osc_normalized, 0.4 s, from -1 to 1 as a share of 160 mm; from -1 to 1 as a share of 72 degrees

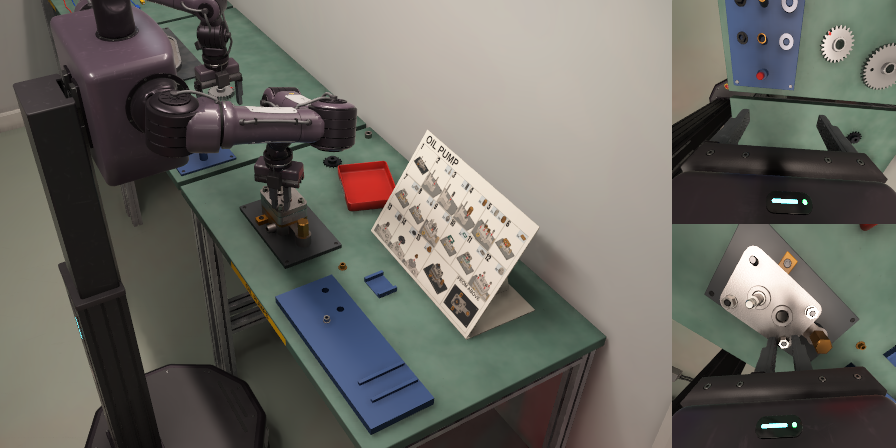R 366 -20 84, 0 0 -100, 71 -70 0, 21. L 371 355 171, 0 0 -100, 100 1 0, 98. Base. Camera -247 -1406 1256, 38 68 -63, 87 -49 0

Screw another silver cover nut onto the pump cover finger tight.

[-0.002, 0.001, -0.003, 0.002, -0.001, 0.715, 0.62, 0.000, 0.000, 0.000, 0.000, 0.000, 0.000, -0.77, 0.000, 0.000, 0.000]
